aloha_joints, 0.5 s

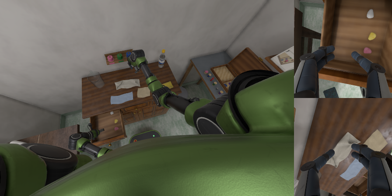R joints -11 32 70 16 -61 153, 724 -69 329, 8 -1 -100, -82 -57 -6, 42, tips 0 -30 146, 12 29 147, -12 29 146. L joints 54 -21 105 34 -102 34, 295 371 158, 31 12 -94, 7 -99 -10, 42, tips 0 30 146, 12 -29 146, -12 -29 147. Torso joints 773. Base. Camera 91 -14 1052, 40 -11 -91, -27 -96 0
[0.944, -0.366, 1.840, 0.594, -1.773, 0.593, 0.33, 0.000, 0.030, 0.146, 0.012, -0.029, 0.146, -0.012, -0.029, 0.147, -0.195, 0.566, 1.214, 0.277, -1.061, 2.663, 0.33, 0.000, -0.030, 0.146, 0.012, 0.029, 0.147, -0.012, 0.029, 0.146, 0.773, 0.000, 0.000, 0.000]

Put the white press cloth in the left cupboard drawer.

[0.375, -0.197, 1.820, 0.638, -1.457, 1.323, 0.33, 0.000, 0.030, 0.146, 0.012, -0.029, 0.147, -0.012, -0.029, 0.147, -0.195, 0.564, 1.216, 0.278, -1.062, 2.663, 0.33, 0.000, -0.030, 0.146, 0.012, 0.029, 0.147, -0.012, 0.029, 0.147, 0.773, 0.000, 0.000, 0.000]
